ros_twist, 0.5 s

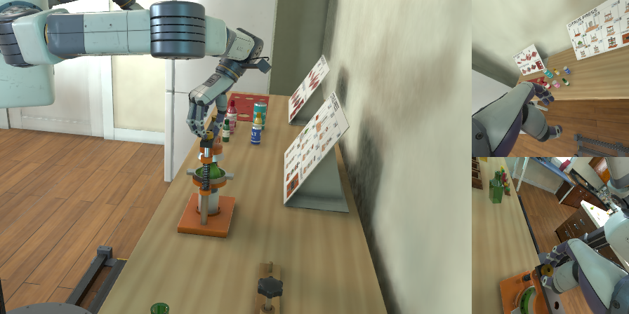R 446 -295 275, 0 -1 -100, -98 -18 0, 21, tips 15 27 124, 24 62 125, 6 64 125, -10 40 66, -21 39 59. L 470 328 383, 0 0 -100, -100 0 0, 52, tips 15 -13 124, 24 -80 125, 7 -80 125, -10 -40 66, -21 -39 60. Base. Camera 35 -1243 636, 43 82 -38, 90 -44 7

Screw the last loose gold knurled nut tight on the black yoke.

right_twist: {linear: {x: 0.000, y: 0.000, z: -0.001}, angular: {x: 0.00, y: -0.01, z: -1.74}}
right_gripper: {position: 0.004}
right_thumb: {thumb_x: 0.000, thumb_y: 0.020, thumb_z: -0.006}
right_index: {index_x: -0.003, index_y: -0.014, index_z: -0.005}
right_middle: {middle_x: 0.000, middle_y: -0.015, middle_z: -0.005}
right_ring: {ring_x: 0.000, ring_y: 0.000, ring_z: -0.010}
right_little: {little_x: 0.002, little_y: 0.001, little_z: -0.009}
left_twist: {linear: {x: 0.000, y: 0.000, z: 0.000}, angular: {x: 0.00, y: 0.00, z: 0.00}}
left_gripper: {position: 0.053}
left_thumb: {thumb_x: 0.000, thumb_y: 0.000, thumb_z: 0.000}
left_index: {index_x: 0.000, index_y: 0.000, index_z: 0.000}
left_middle: {middle_x: 0.000, middle_y: 0.000, middle_z: 0.000}
left_ring: {ring_x: 0.000, ring_y: 0.000, ring_z: 0.000}
left_little: {little_x: 0.000, little_y: 0.000, little_z: 0.000}
cmd_vel: {linear: {x: 0.000, y: 0.000}, angular: {z: 0.000}}
